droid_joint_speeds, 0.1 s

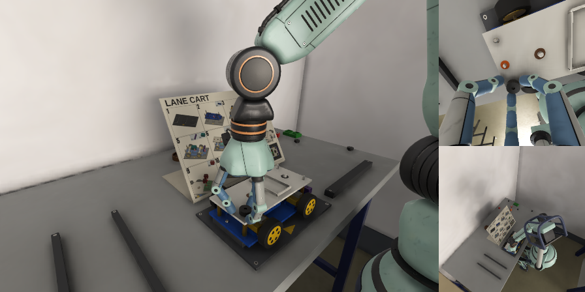R joints -46 -3 130 -11 46 -168, 215 229 92, 0 0 -100, -75 -66 0, 32, tips 0 -24 146, 21 12 146, -21 11 147. Torso joints 165. Base. Camera -20 488 360, 71 -60 -37, -64 -77 0

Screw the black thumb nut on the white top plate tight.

[0.00, 0.00, 0.00, 0.00, 0.00, 0.14, 0.85, 0.000, 0.000, 0.000, 0.000, 0.000, 0.000, 0.000, 0.000, 0.000, 0.000, 0.000, 0.000, 0.00]
